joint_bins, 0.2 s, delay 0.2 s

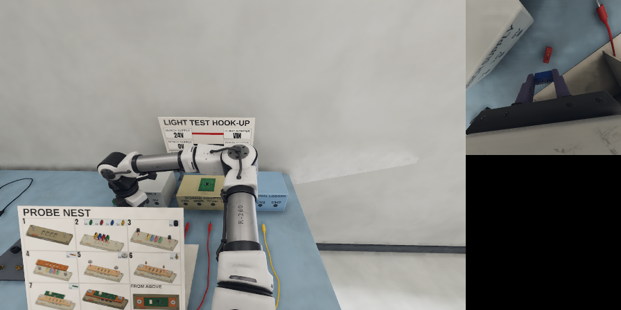R joints 7 101 -95 99 -80 83 -60, 625 349 87, 0 0 -100, -48 -88 0, 35. Torso joints 679. Base. Camera 258 2 608, 82 2 -57, 2 -100 0

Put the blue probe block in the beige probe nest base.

126 134 134 118 136 134 142 59 128 128 128 128
